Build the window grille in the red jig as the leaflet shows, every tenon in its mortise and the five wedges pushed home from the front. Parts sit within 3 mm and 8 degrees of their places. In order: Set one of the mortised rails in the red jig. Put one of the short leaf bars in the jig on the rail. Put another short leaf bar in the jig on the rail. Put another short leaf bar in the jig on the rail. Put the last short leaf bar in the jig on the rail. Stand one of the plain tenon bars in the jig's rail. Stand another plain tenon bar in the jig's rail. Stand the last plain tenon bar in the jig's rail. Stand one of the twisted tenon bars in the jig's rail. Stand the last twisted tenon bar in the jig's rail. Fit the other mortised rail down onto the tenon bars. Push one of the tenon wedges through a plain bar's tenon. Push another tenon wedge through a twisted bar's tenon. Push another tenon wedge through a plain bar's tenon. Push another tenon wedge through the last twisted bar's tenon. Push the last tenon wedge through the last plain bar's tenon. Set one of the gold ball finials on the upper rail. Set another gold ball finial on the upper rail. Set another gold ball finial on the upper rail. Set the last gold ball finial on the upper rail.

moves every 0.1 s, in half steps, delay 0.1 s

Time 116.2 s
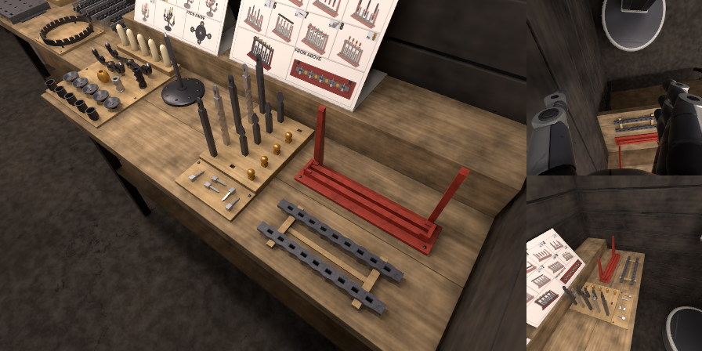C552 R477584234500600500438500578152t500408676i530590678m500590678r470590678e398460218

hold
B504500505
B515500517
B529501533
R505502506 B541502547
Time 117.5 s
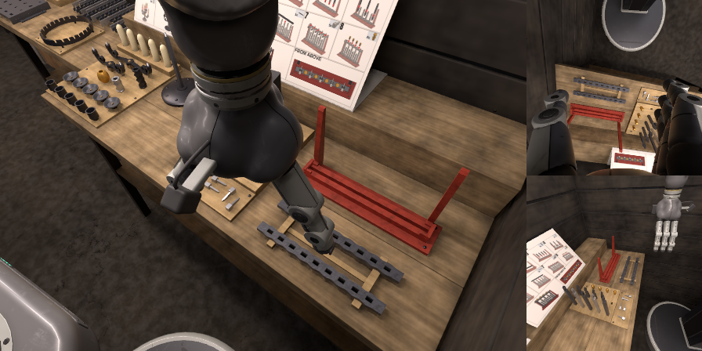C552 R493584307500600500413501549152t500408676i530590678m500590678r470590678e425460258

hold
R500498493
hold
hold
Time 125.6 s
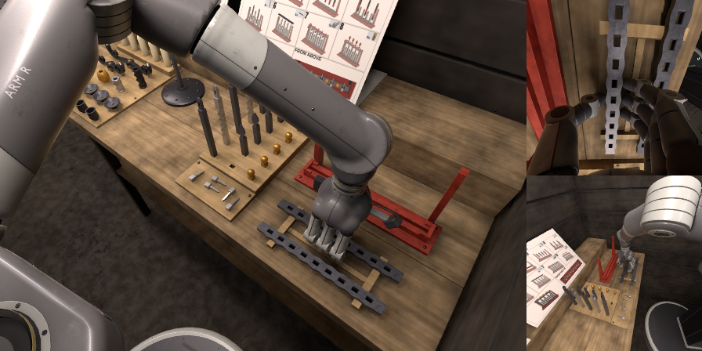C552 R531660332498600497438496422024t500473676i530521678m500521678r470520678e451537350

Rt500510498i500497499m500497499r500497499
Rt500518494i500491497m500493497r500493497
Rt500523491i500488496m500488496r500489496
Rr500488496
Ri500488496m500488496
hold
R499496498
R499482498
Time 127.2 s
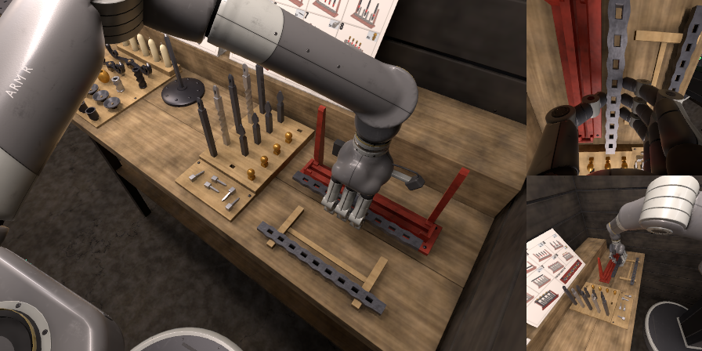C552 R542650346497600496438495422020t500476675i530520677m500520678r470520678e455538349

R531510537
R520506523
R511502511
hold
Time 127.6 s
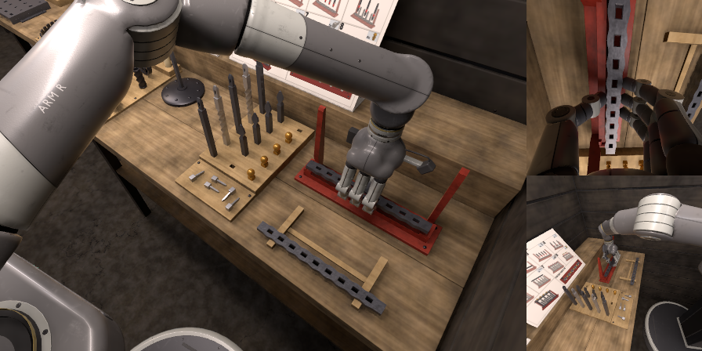C552 R550652355497600496438495422020t500476675i530520677m500520678r470520678e461545348

hold
hold
R501498502
R504500505
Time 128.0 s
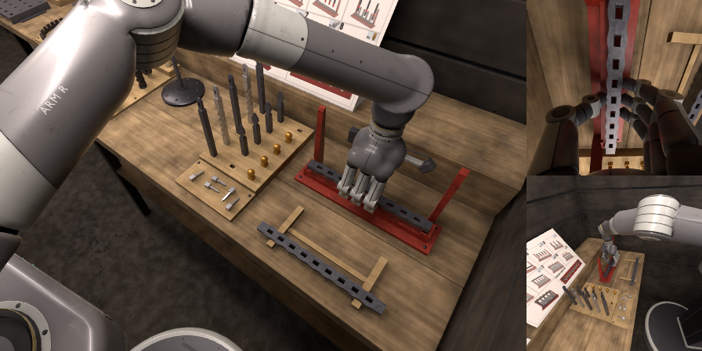C552 R550653356497600496438496422020t500476675i530520677m500520678r470520678e461545348

R505504504498500501500
R505506504
R503506500498500501500
R500506500
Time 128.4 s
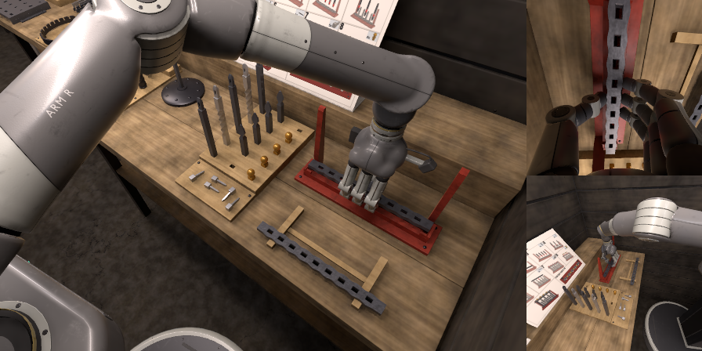C552 R551654357497600496438495422020t500476675i530520677m500520678r470520678e463547348

R500506500
R500508500
R500508500
R500496500
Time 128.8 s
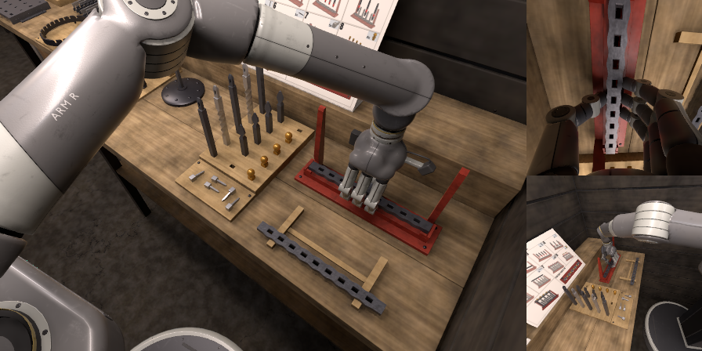C552 R551656357496600495438494422020t500476675i530520677m500520678r470520678e463549348

hold
hold
hold
hold
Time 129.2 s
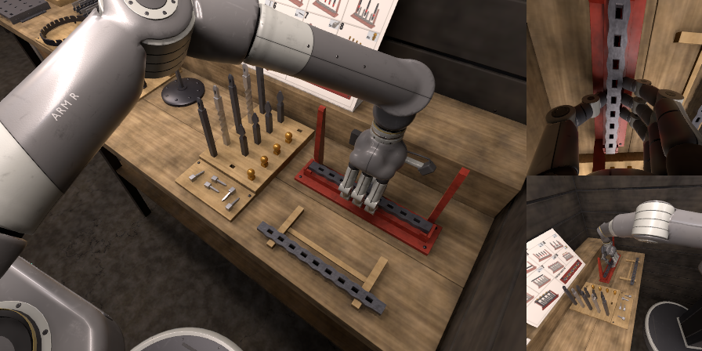C552 R551656357496600495438494422020t500476675i530520677m500520678r470520678e463549348

hold
R499500498t500516494i500494498r500494498
Rt500508500i500505503m500499501r500505503
Rt500481508i500543507m500520505r500543507
R500500500t500452507i500577496m500547506r500577496
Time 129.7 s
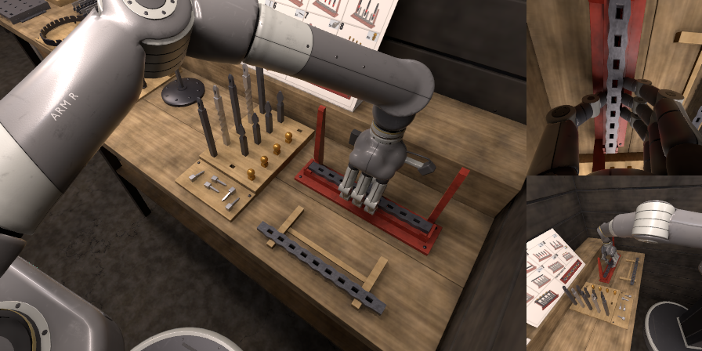C552 R551656357497600495438494422022t500476676i530523679m500522679r470523679e463549348

Rt500439502i500586483m500556502r500584485
Rt500447495m500546497r500566474
Rt500466492m500531493
Ri500516489m500517495r500518486
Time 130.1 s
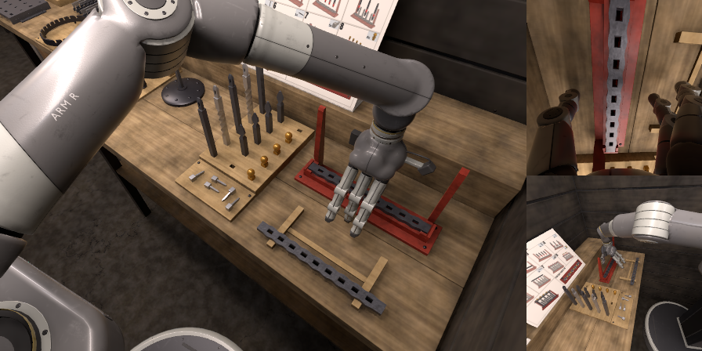C552 R551656357497600495438494422134t500420680i530610668m500578682r470612667e463549348

Rt500491497i500512490r500509493
R500498500t500500499m500498499
R500486500t500510499m500489499
R502470499
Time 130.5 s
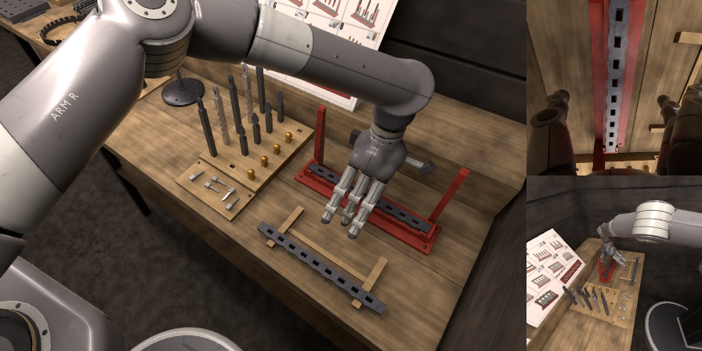C552 R551656357497600495438494422152t500410677i530620661m500587679r470625656e463549348

R502446499t500510499m500490499
R500424500t500508499m500488500
R500404503t500507499m500487500
R500394503t500507500m500487500
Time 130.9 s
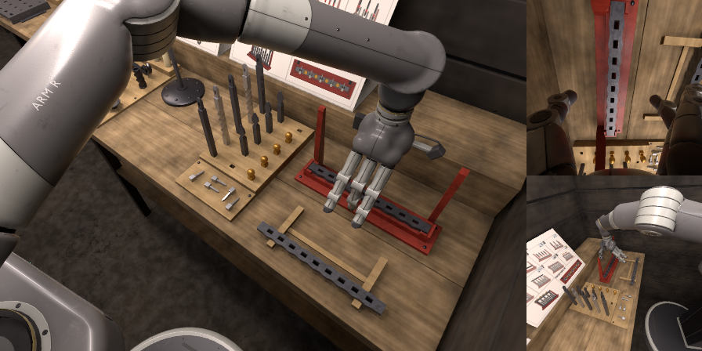C552 R551642357497600496438495422125t500423676i530619662m500572678r470625657e462542347

R500390500t500507500m500488500
R499390498t500507500m500487500
R489394506t500508500m500487500
R475406514t500509500m500488500
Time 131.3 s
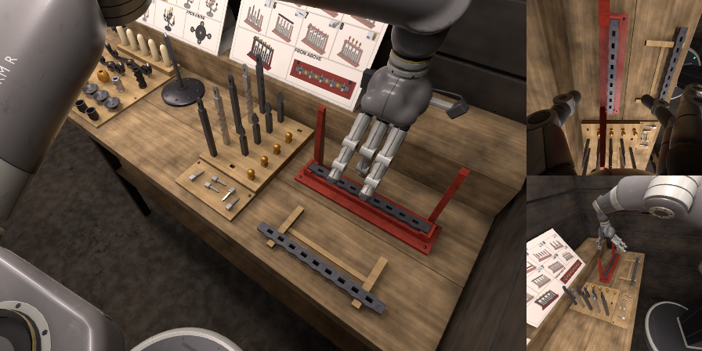C552 R551618357497600496438495422103t500430676i530619662m500556678r470625657e459529343

R450432531t500509500m500488500
R427460546t500510500m500488500e437478513
R413482554t500510500m500488500
R407498554t500510500m500488500
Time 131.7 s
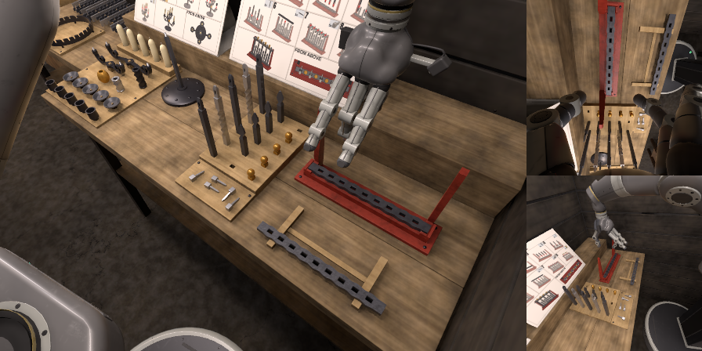C552 R539605364497600496438495422079t500440676i530619662m500542678r470625657e448520343

R407504554t500510500m500488500
R407504554t500511500m500488500
R406506555t500512500m500488500
R403510554497502502500t500512500m500489500
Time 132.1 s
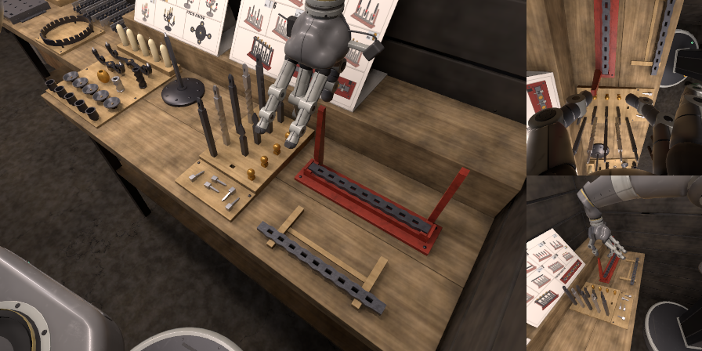C552 R518605376497600496437495422054t500451676i530619662m500528678r470625657e431518345

R401514551t500512500m500495500
R404522549t500512500m500496500
R410530547t500513500m500498500
R417540546t500513500
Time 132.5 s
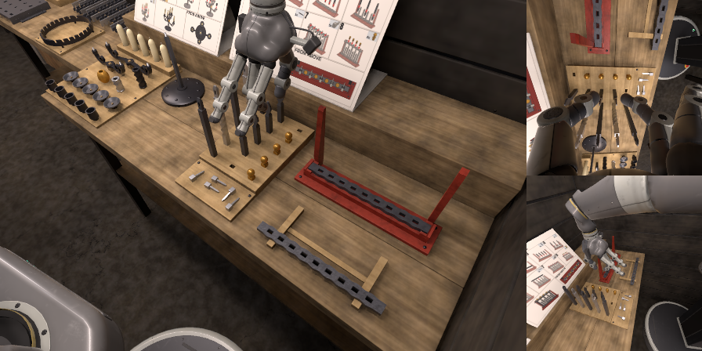C552 R496609387497600494437493423033t500464676i530619662m500521678r470625657e415519346

R431556538t500512500
R446568529t500505498i500504496m500491497r500498501
R468562514t500503500i500505495m500499500r500499500
R486548505501500502500t500505498i500505496m500494498
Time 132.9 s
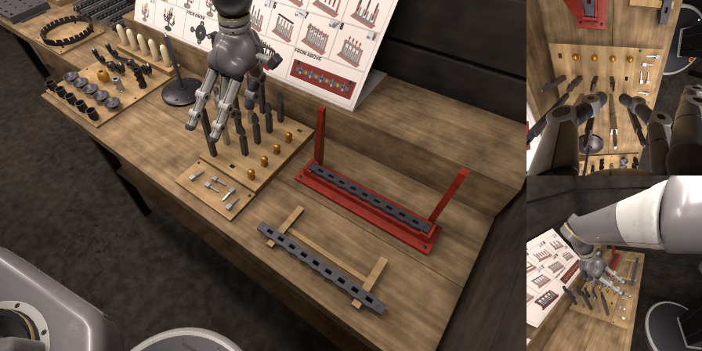C552 R482622395496600494437493423017t500476676i530619662m500516677r470623658e405525348

R497530500t500511497i500502498m500488495r500495504
R500516500t500501500i500506495m500501500r500501499
R500506500t500499501m500506502
Ri500505496m500510504
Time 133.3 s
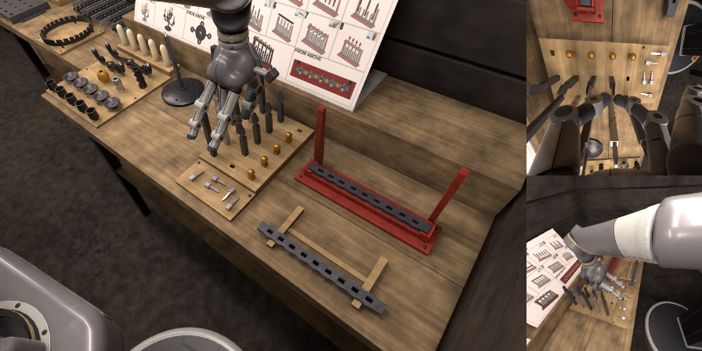C552 R481628395496600494437493423006t500481674i530620661m500511675r470622659e404529350

Ri500503497
hold
R500502500
R497510500500498500500
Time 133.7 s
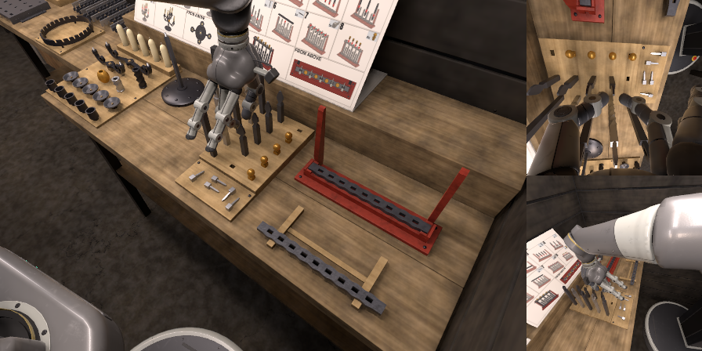C552 R481628395496600494437493423016t500479675i530624658m500518678r470624657e404529350

R494520499501498502500
R494528502
R497532502e496524508
R500528500
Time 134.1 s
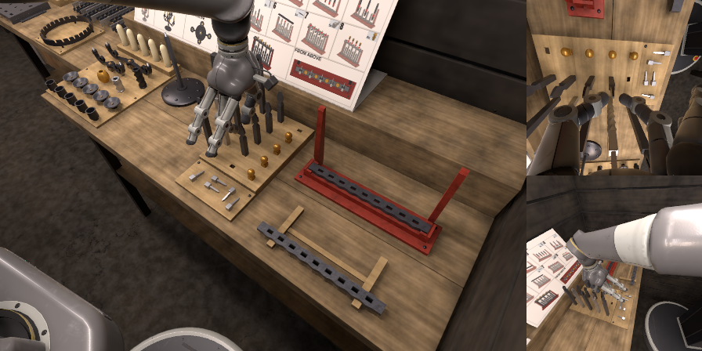C552 R480633395495600495438493422016t500479676i530624657m500518678r470624657e404531351

R500518500t500503500m500496500
R500508500t500504500m500495500
R500506500
R500506500t500504500m500495500
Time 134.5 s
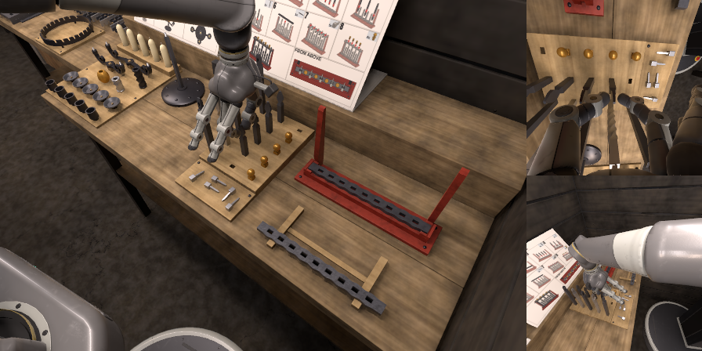C552 R480637395495600495438493422011t500481676i530624657m500515678r470624657e404534352

Rt500504500m500495500
Rt500504500m500495500
Rt500504500m500495500
Rt500503499m500493497r500500501
Rt500512494i500494505m500480489r500498502
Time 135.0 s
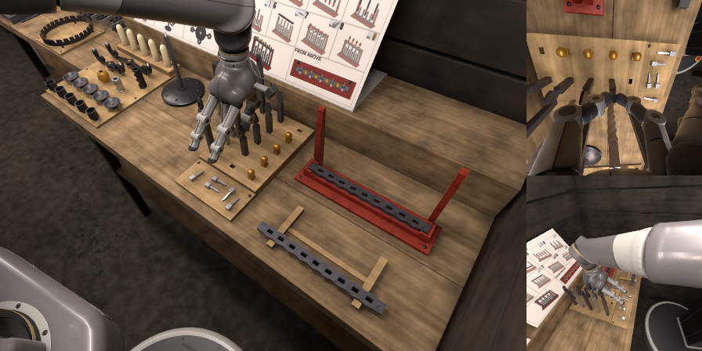C552 R480637395495600495438493422003t500485676i530624657m500511679r470624657e404534352

R500498500t500520490i500493506m500468481r500493506
R500486500t500523488i500493506m500466479r500493506
R499468498i500492506r500492506
R500450497i500492506m500466480r500492506
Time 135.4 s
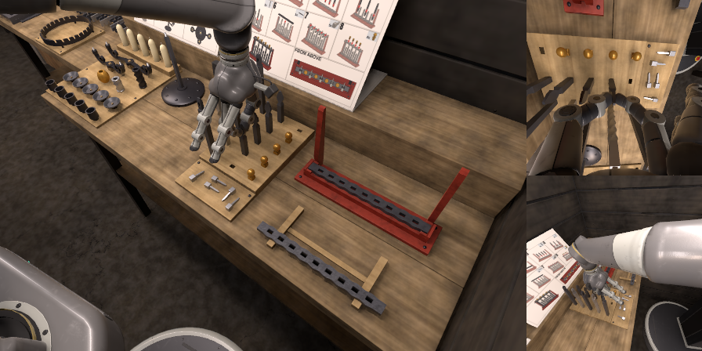C552 R480636395495600495438493422000t500486675i530618662m500509677r470619661e404534352

R502438496i500492506r500492506
R509434488i500492505r500492505
R519438475i500492505r500492505
R537460454i500492505r500492505
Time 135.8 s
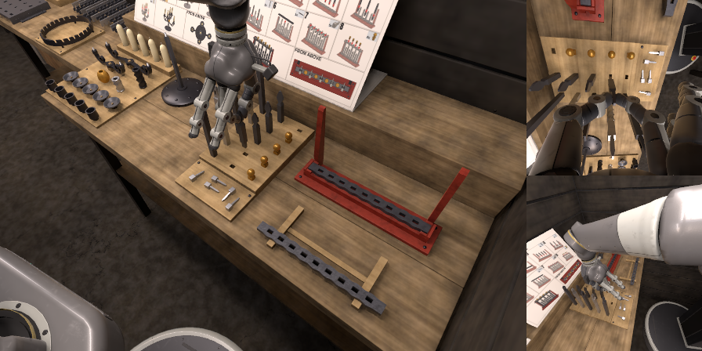C552 R481624394495600495438493422000t500486675i530610669m500509677r470611668e403526349

R553482434i500492504r500492505
R564496423r500492505
R569500422
R571502425i500496502r500496502
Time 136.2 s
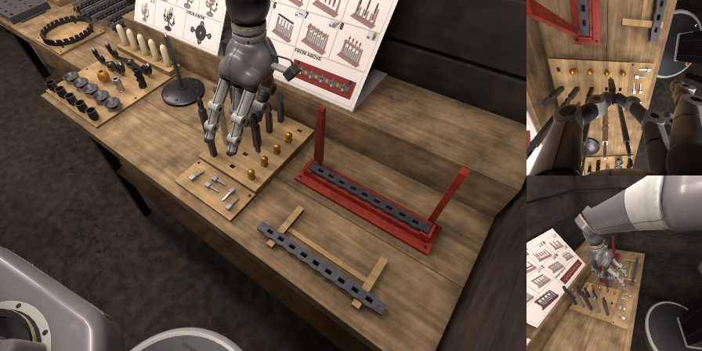C552 R492618381495600495438493422000t500486675i530599674m500509677r470601674e409520346

R572502430
R576504434
R580506443
R585508470i500498500r500499500
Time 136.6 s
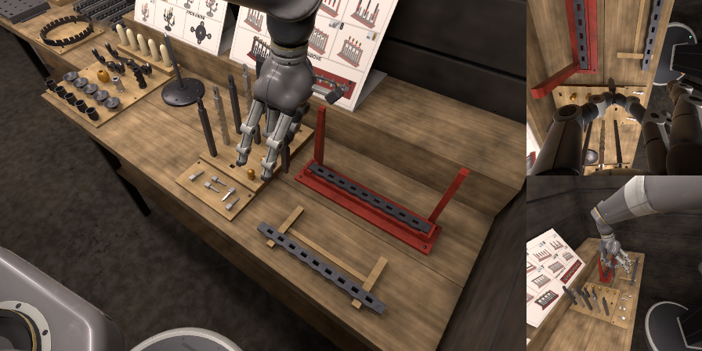C552 R508619365495600495438493422000t500486675i530596676m500509677r470597676e421518346

R588512500
R580512532
R571510549500500500500r500498500
R546514543
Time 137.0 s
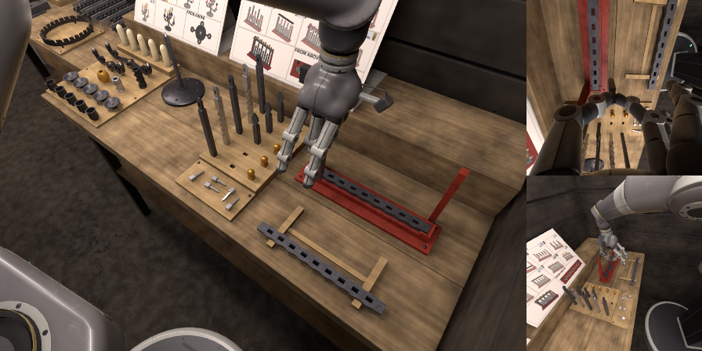C552 R526622365494600494438492422000t500486675i530594676m500509677r470596676e438524347

R526520528
R508518514
R502512503
R500506500
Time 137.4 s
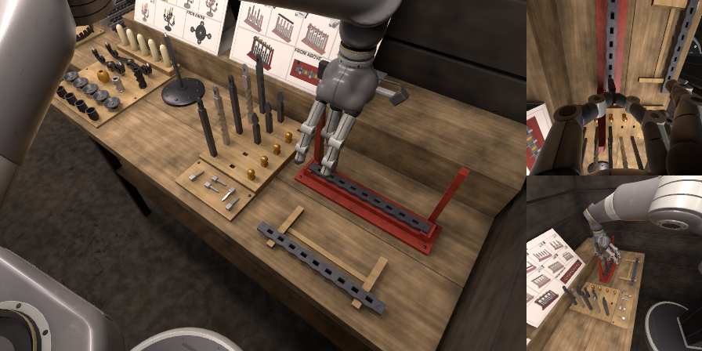C552 R534625371494600494438491422000t500486675i530594676m500509677r470594676e446531349

hold
hold
hold
hold
R500502500
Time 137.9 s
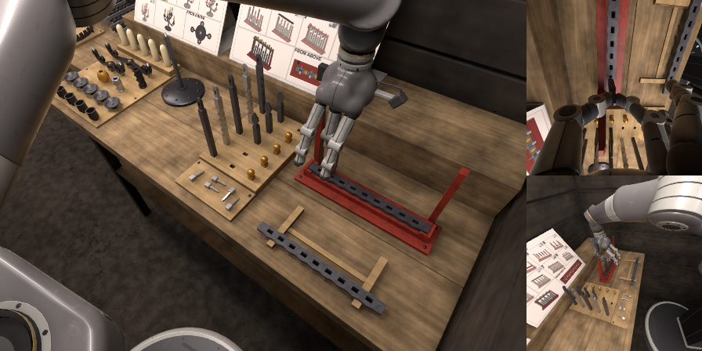C552 R534627371494600495438492422000t500486675i530594676m500509677r470594676e446531349

R499506498
R499508498
R497508500
R498510501
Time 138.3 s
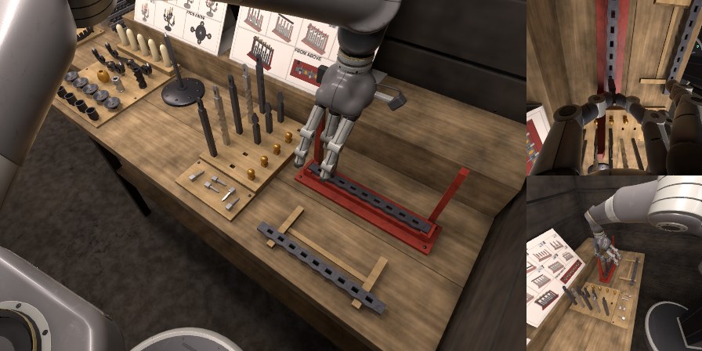C552 R533628371494600495438492422000t500486675i530594676m500509677r470594676e446532349

R498510501
R500510500
R500510500
R500510500499500498500
